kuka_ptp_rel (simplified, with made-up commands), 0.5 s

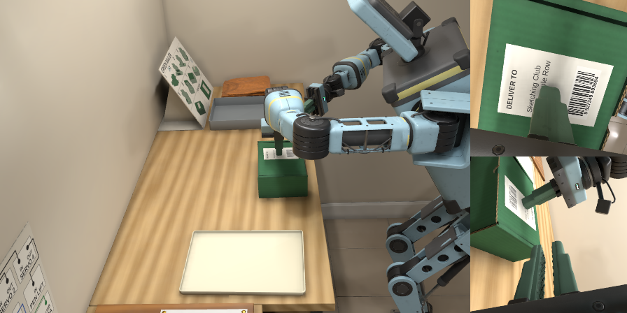R joints 91 71 -82 130 -6 2 -5, 471 -131 152, 48 87 -14, 20 5 98, 10. L joints 123 23 -94 94 -86 79 -9, 526 49 93, 3 -13 -99, -98 -19 0, 0. Torso joints 367. Base. Camera 266 1580 970, 23 -84 -50, -97 -22 -7

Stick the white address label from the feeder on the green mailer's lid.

R: PTP_REL {A1 -0.06, A2 0.01, A3 0.04, A4 -0.01, A5 0.00, A6 0.02, A7 -0.01}
L: PTP_REL {A1 0.61, A2 1.28, A3 0.36, A4 7.93, A5 -0.74, A6 0.09, A7 6.75}
